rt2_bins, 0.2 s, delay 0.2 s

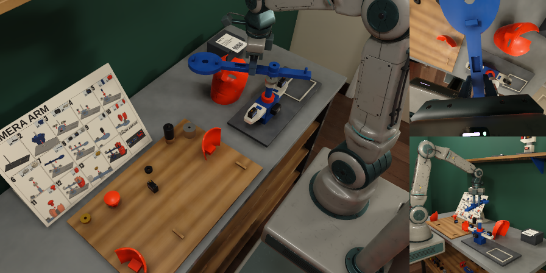R 445 -104 271, -1 1 -100, 48 -88 -1, 26. Base. Camera 50 613 946, 39 -49 -78, -78 -63 0

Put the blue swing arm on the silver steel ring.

0 128 128 128 128 128 128 255 128 128 128
